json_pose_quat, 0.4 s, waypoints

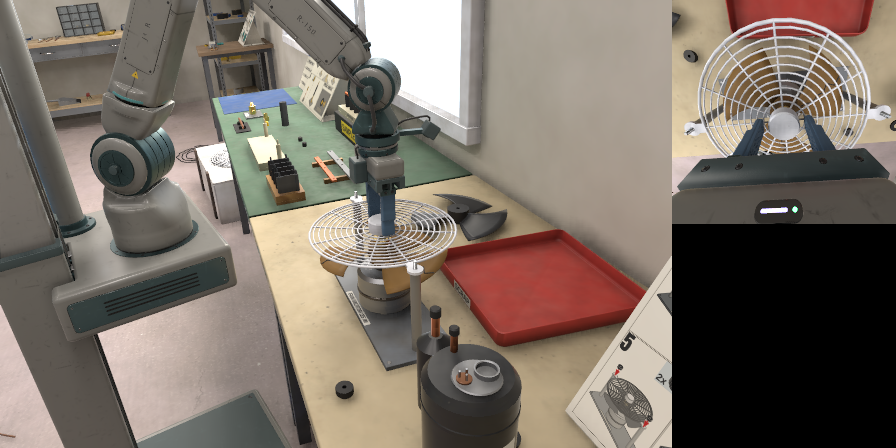R 386 -299 173, 0 0 -100, -24 -97 0, 58. Camera -35 -970 560, 40 80 -44, 87 -48 -8
{"arm": {"position": [0.386, -0.299, 0.173], "rotation": [0.001, -0.993, 0.120, 0.002], "gripper": 0.058}}

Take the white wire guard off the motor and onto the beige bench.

{"arm": {"position": [0.386, -0.299, 0.172], "rotation": [0.000, -0.993, 0.120, 0.001], "gripper": 0.030}}
